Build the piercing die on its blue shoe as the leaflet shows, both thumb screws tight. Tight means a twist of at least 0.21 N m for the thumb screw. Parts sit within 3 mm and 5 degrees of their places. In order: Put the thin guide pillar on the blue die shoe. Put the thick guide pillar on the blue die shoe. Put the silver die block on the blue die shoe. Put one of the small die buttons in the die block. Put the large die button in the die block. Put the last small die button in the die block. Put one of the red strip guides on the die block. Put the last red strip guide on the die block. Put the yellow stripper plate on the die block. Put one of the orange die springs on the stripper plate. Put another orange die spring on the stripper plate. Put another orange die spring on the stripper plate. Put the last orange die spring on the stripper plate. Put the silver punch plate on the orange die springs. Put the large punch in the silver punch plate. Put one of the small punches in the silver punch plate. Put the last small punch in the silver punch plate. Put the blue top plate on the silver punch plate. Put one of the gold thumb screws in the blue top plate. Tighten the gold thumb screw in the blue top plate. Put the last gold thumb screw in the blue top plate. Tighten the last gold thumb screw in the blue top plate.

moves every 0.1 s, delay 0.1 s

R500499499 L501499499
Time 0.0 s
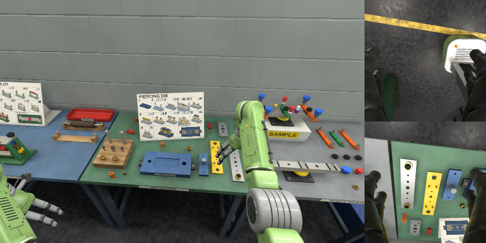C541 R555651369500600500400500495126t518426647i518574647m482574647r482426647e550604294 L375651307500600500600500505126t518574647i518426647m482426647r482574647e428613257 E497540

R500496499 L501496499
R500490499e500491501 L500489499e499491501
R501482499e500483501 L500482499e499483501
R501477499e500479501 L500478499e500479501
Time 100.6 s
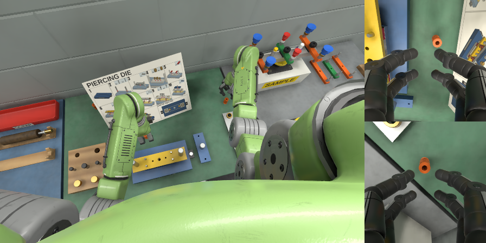C568 R557689371500600500410500544029t518477647i518522646m482522646r482477647e546626294 L451677313501600499466501594023t518520645i518481645m482481645r482519645e446626237 E487567

L445492502501496501500
L445493498500496501500
L445493496500496501500r500502501
L445493495500497501500
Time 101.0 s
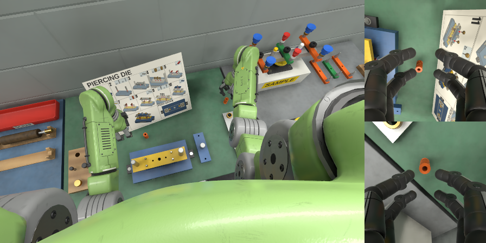C568 R557689371500600501410500544029t518477647i518522646m482522646r482477647e547626294 L428674314502600500460501592028t518522646i518478646m482478646r482522646e445624240 E487567

L445494495500497501500
L446498496500496501500
L446503498500496502500
L447509501500496502500
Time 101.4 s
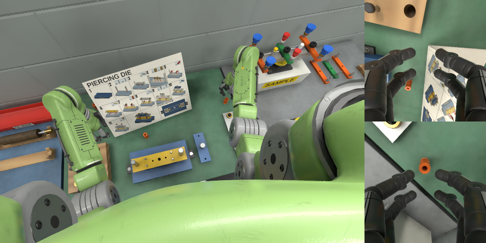C568 R557689371500600501410500544029t518477647i518522646m482522646r482477647e547626294 L405673313501600500456501590028t518522646i518478646m482478647r482523647e441622246 E487567

L448513506500496501500
L452515515500496501500
L456516525501496501500
L465516535501496502500
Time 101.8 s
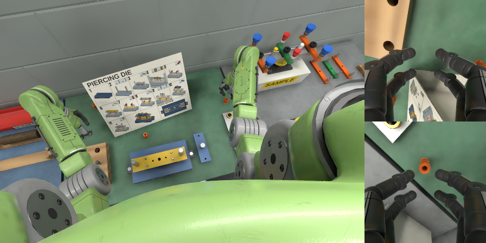C568 R557688371500600501410500544029t518477647i518522646m482522646r482477647e547626294 L384679319502600499450501587028t518522646i518478646m482478647r482523647e429622258 E487567

L475515543501496502500
L486513550501496501500
L495511552501497501500
L501509549501498502500
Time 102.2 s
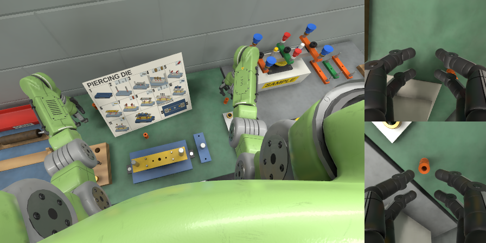C568 R557688371500600501410500544029t518477647i518522646m482522646r482477647e547626294 L376685339502600499446502584028t518522646i518478646m482478647r482523647e419618276 E487567

L505508543502498501500
L506506533502498501500e494482528
L506504522e497486519
L504502510
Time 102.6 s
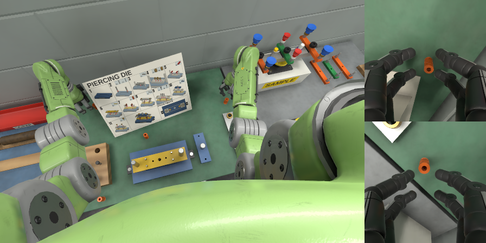C568 R557689370500600501410500544029t518477647i518522646m482522646r482477647e547626293 L377689353500600499444501583028t518522646i518478646m482478647r482523647e415611288 E487567

L503501502
hold
hold
hold
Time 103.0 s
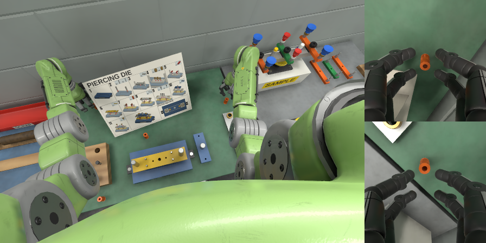C568 R557689371500600501410500544029t518477647i518522646m482522646r482477647e547626293 L377689354500600500444500583028t518522646i518478646m482478647r482523647e416611289 E487567

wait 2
L502500500
hold
L501499499
hold
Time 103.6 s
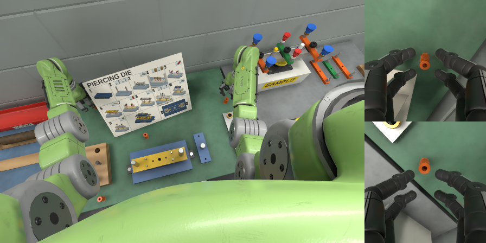C568 R557689370500600501410500544029t518477647i518522646m482522646r482477647e547626293 L378689355500600500444500583028t518522646i518478646m482478647r482523647e416611289 E487567

hold
L500506499
L501513499
L501517499
L501517498t500498500i500502500m500503500r500497500
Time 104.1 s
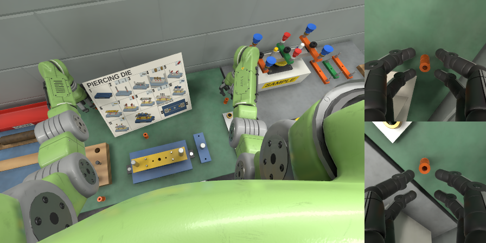C568 R557689371500600501410500544029t518477647i518522646m482522646r482477647e547626293 L378693355500600500444500583028t518522646i518478646m482478647r482523647e415611290 E487567

L500511499t500496500i500505500m500505500r500495500
L500505499m500505500r500495500
Lt500496500i500505500m500505500r500495500
L501499498t500496500i500505500m500505500r500495500
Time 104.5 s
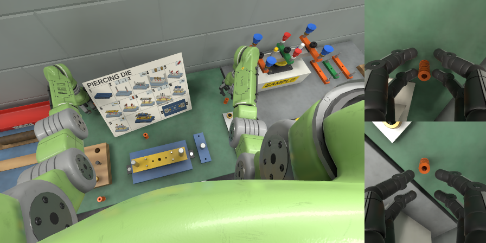C568 R557689370500600501410500544029t518477647i518522646m482522646r482477647e547626293 L378697355500600500444500583020t518518646i518482646m482482647r482518647e415611291 E487567

Lt500496500i500505500m500505500r500495500
Lt500496500i500505500m500500499r500499499
Lt500496500i500505500m500499499
Lt500496500i500505500
